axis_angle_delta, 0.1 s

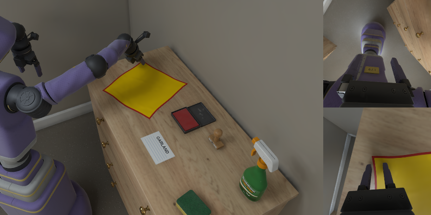R 539 -367 883, 45 -17 -88, -35 -94 0, 26. L 225 -35 988, 0 0 -100, 0 -100 0, 68. Camera -471 -773 1756, 65 19 -74, 30 -95 1

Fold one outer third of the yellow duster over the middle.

right position: 0.0 0.0 0.0; rotation: -0.67 -0.25 0.70 0.1
left position: 0.0 0.0 0.0; rotation: -0.82 -0.57 0.01 0.1
